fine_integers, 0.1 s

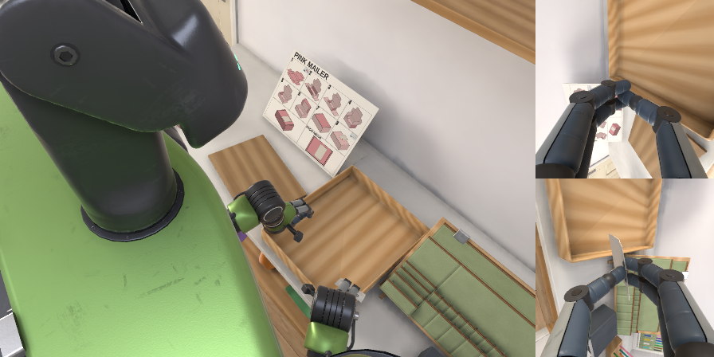R 394 -36 197, 76 22 -62, 59 17 79, 0, tips 0 -6 144, 12 6 146, -12 7 146. L 446 198 204, 83 0 -56, -56 1 -83, 0, tips 0 -1 142, 12 -1 144, -12 0 145. Base. Camera 18 -167 1089, 37 47 -80, 82 -58 4
39353,-3613,19687,14584,19463,9441,0,0,-552,14369,1151,635,14639,-1152,672,14593,44633,19798,20447,-16223,16360,-8701,0,0,-60,14173,1152,-99,14445,-1151,-19,14454,0,0,0

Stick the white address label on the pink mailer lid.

39353,-3506,19692,14578,19462,9435,46,0,371,13954,1151,-567,14001,-1152,-430,14071,44629,19906,20422,-16223,16353,-8710,0,0,-2042,12881,1152,1565,13463,-1151,1793,13439,-499,5824,301
